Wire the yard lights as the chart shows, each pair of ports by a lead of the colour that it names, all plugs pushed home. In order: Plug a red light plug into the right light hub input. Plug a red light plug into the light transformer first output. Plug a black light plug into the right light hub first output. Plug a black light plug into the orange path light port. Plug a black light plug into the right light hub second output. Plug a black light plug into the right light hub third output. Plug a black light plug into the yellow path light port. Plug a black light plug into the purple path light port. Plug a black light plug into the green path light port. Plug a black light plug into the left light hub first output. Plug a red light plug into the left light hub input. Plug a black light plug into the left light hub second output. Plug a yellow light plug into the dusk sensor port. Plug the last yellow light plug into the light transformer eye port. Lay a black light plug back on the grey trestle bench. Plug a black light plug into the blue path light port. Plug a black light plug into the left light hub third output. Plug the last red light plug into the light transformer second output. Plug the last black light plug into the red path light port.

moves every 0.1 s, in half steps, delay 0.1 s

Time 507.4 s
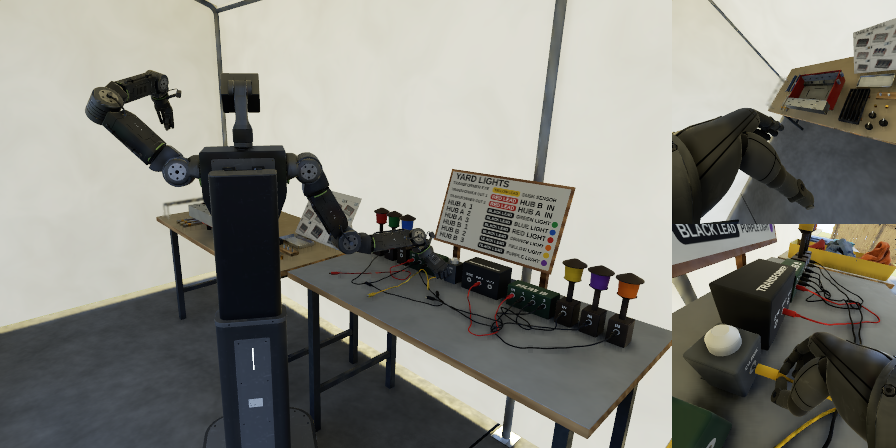C516 R609676670533587537557513419000t514530591i516546592m505537562r492534555l482533550e510630646 L332533714500600500516500401081t513510603i518411604m503410605r489410602l476412586e316510622

Rt501504497i501496496m500500498r500500498l500500499
Rt501506496i501494496m500500497l501500498
Rt501505498i501495498r500500497
Rm500500497l501501498
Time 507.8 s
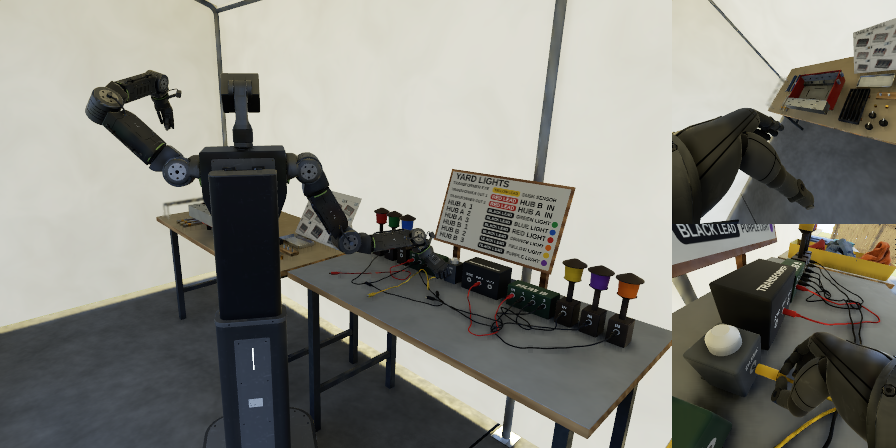C516 R609676670533587537557513419000t514530590i516545591m505537560r492534554l482533548e510630646 L332533715500600500516500401081t513510603i518411604m503410605r489410602l476412586e316510622

Rr500500498l500500498
Rm500500497r500500498l500500498
hold
Rm500500497r500500498l500501498
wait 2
R504500501m500501499r499501499l500501499
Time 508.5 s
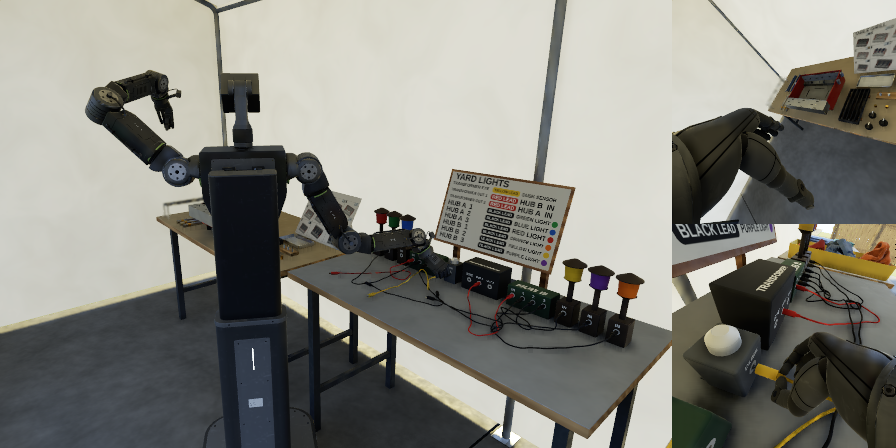C516 R609676670533587537557513419000t515530590i516545592m506537555r492534550l482534545e510630646 L332533714500600500516500401081t513510603i518411604m503410605r489410602l476412586e316510622

R505500503
R508498504i501494498r500501499
R508498506t501506497i501493497r500501499
R508498506t501507497i501493496r500501498l500500499
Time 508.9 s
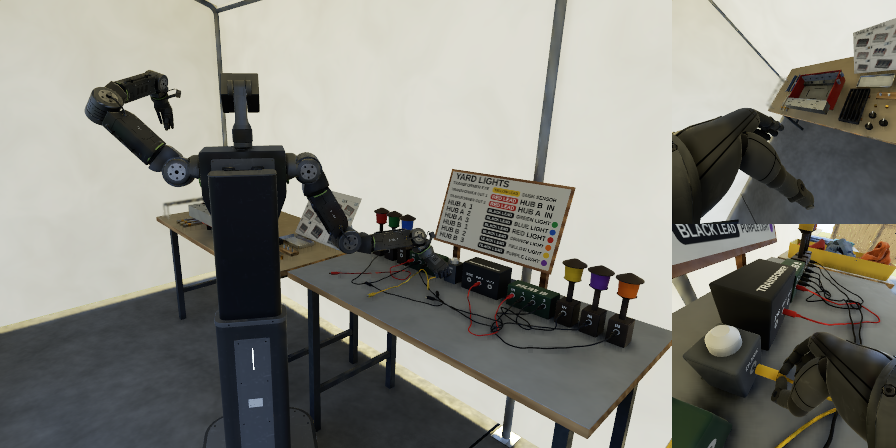C516 R609676670533587537557513419000t514530590i516545592m506538554r491535549l482535544e511629646 L332533714500600500516500401081t513510603i518411604m503410605r489410602l476412586e316510622

R509500508t501509496i501492495m500500499
R509500510i502491495
R510500512t502510495i502490494
R512498513
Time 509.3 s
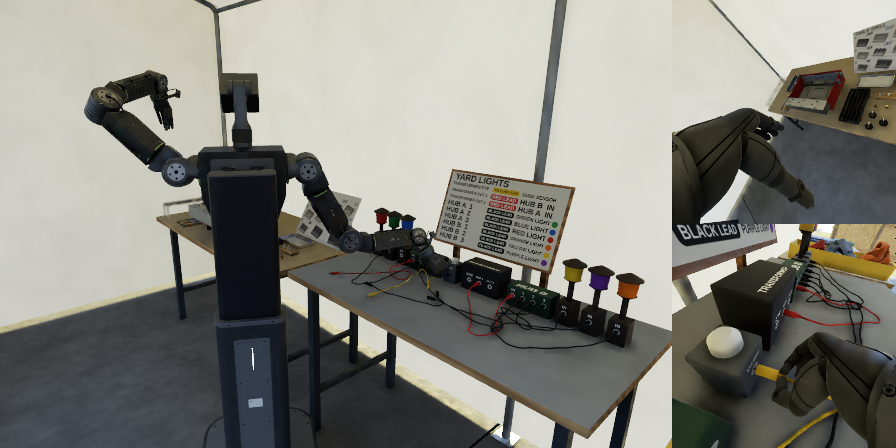C516 R609676670533587537557513419000t514530590i516545592m506538553r492536547l482535543e511629647 L332533714500600500516500401081t513510603i518411604m503410605r489410602l476412586e316510622

R513498515
R516500516
R516500518
R503504503500500500500
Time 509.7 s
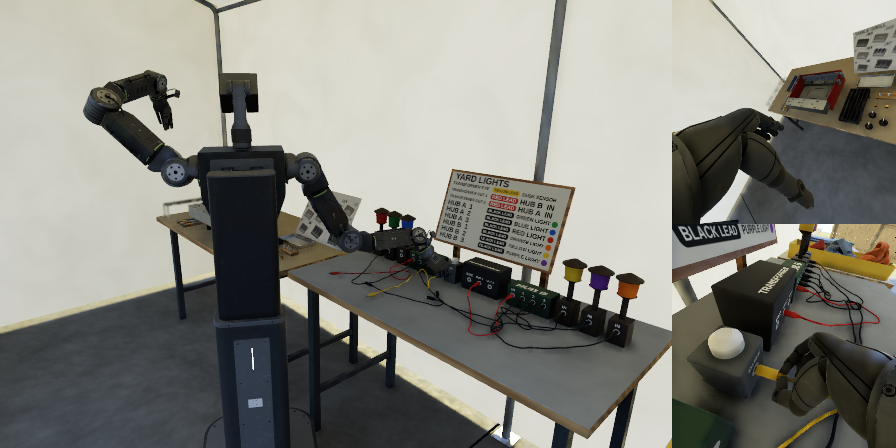C516 R610675671533587537557513419000t514531590i516546592m506538553r492536547l482535543e512628647 L331533713500600500516500401081t513510603i518411604m503410605r489410602l476412586e316510622

hold
hold
hold
hold
